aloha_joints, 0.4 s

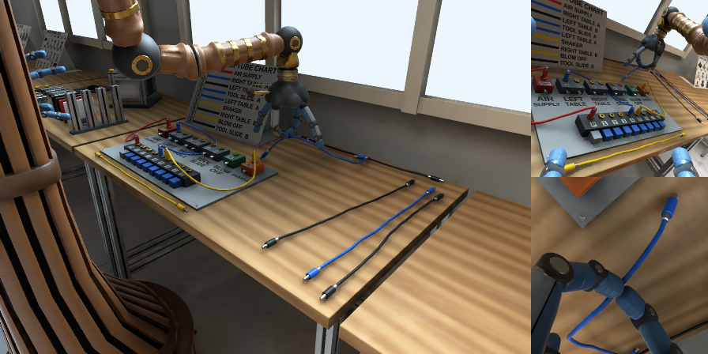R joints -54 17 70 91 -16 -96 -24, 597 -259 101, 0 -1 -100, 99 12 0, 0, tips 0 -8 164, 121 0 174, 0 9 164, -121 0 174. L joints 13 -56 33 98 126 -90 34, 123 297 244, 84 -55 1, -19 -26 95, 195, tips 0 110 179, 110 0 179, 0 -109 179, -109 0 179. Torso joints 622. Camera -220 -1006 505, 63 64 -44, 72 -70 0
[0.228, -0.973, 0.576, 1.709, 2.197, -1.567, 0.586, 1.00, 0.000, 0.110, 0.179, 0.110, 0.000, 0.179, 0.000, -0.109, 0.179, -0.109, 0.000, 0.179, -0.941, 0.296, 1.219, 1.587, -0.283, -1.684, -0.421, 0.00, 0.000, -0.008, 0.164, 0.121, 0.000, 0.174, 0.000, 0.009, 0.164, -0.121, 0.000, 0.174, 0.622]

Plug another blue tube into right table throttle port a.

[0.227, -0.972, 0.575, 1.707, 2.196, -1.567, 0.584, 1.00, 0.000, 0.110, 0.179, 0.110, 0.000, 0.179, 0.000, -0.110, 0.179, -0.110, 0.000, 0.179, -0.951, 0.309, 1.233, 1.623, -0.298, -1.719, -0.437, 0.00, 0.000, -0.004, 0.161, 0.121, 0.000, 0.175, 0.000, 0.002, 0.159, -0.121, 0.000, 0.174, 0.623]
